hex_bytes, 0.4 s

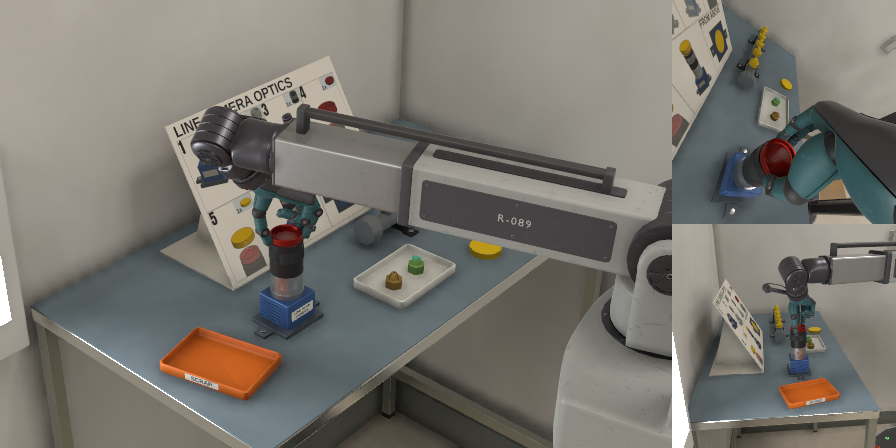R -71 912 1520, 0 100 1, 88 0 47, 46, tips 15 15 122, 24 76 123, 6 76 123, -8 29 64, -17 31 57. Camera 1079, 0 51 86, 100 -1 0

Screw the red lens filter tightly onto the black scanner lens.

8047FB80380080080076E7F879F8078088608037FC8577FF800800800800800800
